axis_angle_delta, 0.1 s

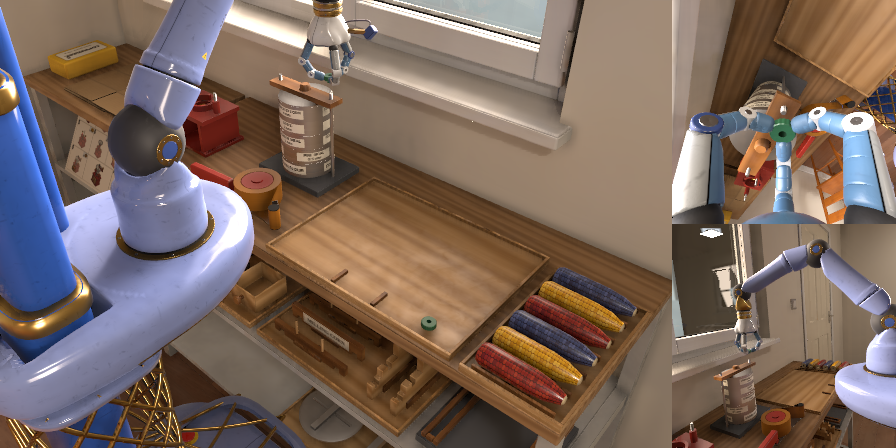R 580 112 1000, 0 -1 -100, -100 5 0, 22, tips 0 -20 131, 16 8 130, -16 9 130. Base. Camera -382 -800 1591, 59 55 -59, 68 -74 -2

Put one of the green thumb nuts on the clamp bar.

position: 0.0 0.0 -0.2; rotation: 0.48 -0.48 -0.73 0.1; gripper: 0.7; thumb: 0.0 0.9 -0.5; index: -1.1 -0.7 -0.7; middle: 1.4 -0.6 -1.0
base: 0.0 0.0 0.0
